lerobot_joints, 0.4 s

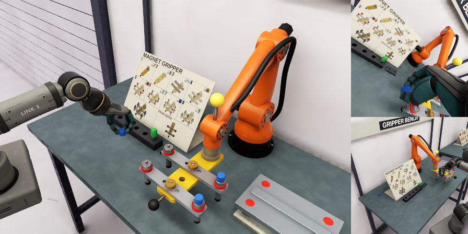R joints -75 -55 -71 105 -59 59 13, 452 -188 243, 0 -1 -100, 100 -6 1, 15, tips 13 26 104, 18 53 105, 3 53 105. Torso joints 555. Base. Camera 240 -831 782, 43 68 -60, 85 -53 1
{"j1.pos": -74.8, "j2.pos": -54.5, "j3.pos": -71.3, "j4.pos": 105.1, "j5.pos": -59.5, "j6.pos": 59.4, "j7.pos": 13.2, "grip.pos": 18, "thumb_x.pos": 13.0, "thumb_y.pos": 25.8, "thumb_z.pos": 104.5, "index_x.pos": 18.2, "index_y.pos": 52.6, "index_z.pos": 105.0, "middle_x.pos": 3.3, "middle_y.pos": 53.5, "middle_z.pos": 104.8, "t1.pos": 555.4, "forward.pos": 0.0, "left.pos": 0.0, "turn_left.pos": 0.0}

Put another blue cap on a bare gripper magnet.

{"j1.pos": -74.7, "j2.pos": -54.5, "j3.pos": -71.2, "j4.pos": 105.2, "j5.pos": -59.5, "j6.pos": 59.4, "j7.pos": 13.3, "grip.pos": 0, "thumb_x.pos": 13.3, "thumb_y.pos": 30.8, "thumb_z.pos": 103.4, "index_x.pos": 18.0, "index_y.pos": 50.5, "index_z.pos": 104.4, "middle_x.pos": 3.5, "middle_y.pos": 50.4, "middle_z.pos": 103.8, "t1.pos": 555.4, "forward.pos": 16.9, "left.pos": -45.7, "turn_left.pos": 0.2}
